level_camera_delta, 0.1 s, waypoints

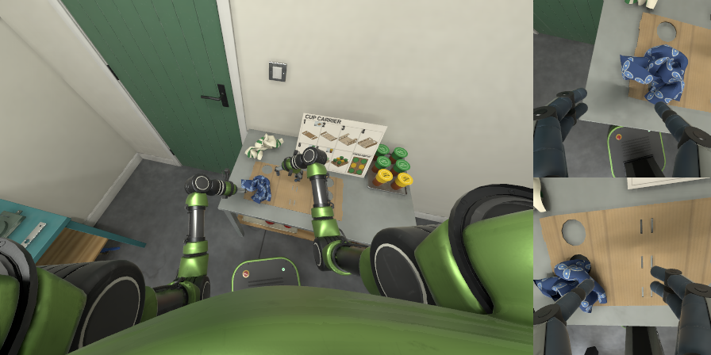R 106 777 458, -5 99 13, 97 8 -22, 77, tips 0 -48 145, 12 47 146, -12 47 146. L -156 773 377, 11 91 40, 99 -5 -15, 94, tips 0 55 146, 12 -56 147, -12 -56 147. Base. Head -6 60. Camera 1684, 0 87 50, 100 0 0

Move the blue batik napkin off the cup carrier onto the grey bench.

R467527533495502498488t500507493i500492493m500493493 L533509514500503495497t500502499i500500499m500500499 B500500500 E496495
